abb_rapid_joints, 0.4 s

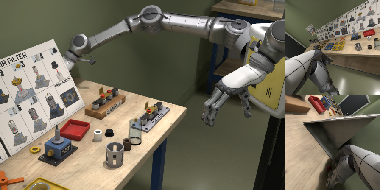R joints 76 64 -109 48 -20 30 94, 808 -498 15, 24 -26 -94, 73 68 0, 13, tips 16 30 122, 18 72 123, 6 47 80, -11 44 71. L joints 57 87 -18 123 -95 93 -131, 479 304 276, 0 0 -100, -100 0 0, 104, tips 9 10 133, 25 -112 135, 6 -113 135, -11 -113 131. Torso joints 704. Base. Camera 1016 1026 745, -34 -83 -44, -94 35 6
T_ROB_R: MoveAbsJ [76.4,64.0,-109.3,48.1,-20.2,30.3,93.6], vmax, fine, tool0;
T_ROB_R: g_MoveTo 12.9;
T_ROB_R: Set_thumb [16.3,30.2,121.9];
T_ROB_R: Set_index [17.9,71.6,123.4];
T_ROB_R: Set_middle [6.3,47.1,80.1];
T_ROB_R: Set_ring [-10.6,43.7,71.2];
T_ROB_L: MoveAbsJ [56.8,87.2,-18.3,122.5,-94.7,92.6,-130.7], vmax, fine, tool0;
T_ROB_L: g_MoveTo 103.7;
T_ROB_L: Set_thumb [8.8,9.9,133.1];
T_ROB_L: Set_index [24.9,-112.5,134.8];
T_ROB_L: Set_middle [6.5,-112.6,135.3];
T_ROB_L: Set_ring [-11.4,-113.2,131.3];
Set_torso [704.3];
Set_base [0.0,0.0,0.0];

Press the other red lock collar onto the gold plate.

T_ROB_R: MoveAbsJ [74.8,63.1,-108.4,47.0,-19.5,30.0,92.4], vmax, fine, tool0;
T_ROB_R: g_MoveTo 12.6;
T_ROB_R: Set_thumb [16.6,30.8,122.2];
T_ROB_R: Set_index [17.9,70.6,123.7];
T_ROB_R: Set_middle [6.7,47.2,79.9];
T_ROB_R: Set_ring [-10.6,43.7,71.3];
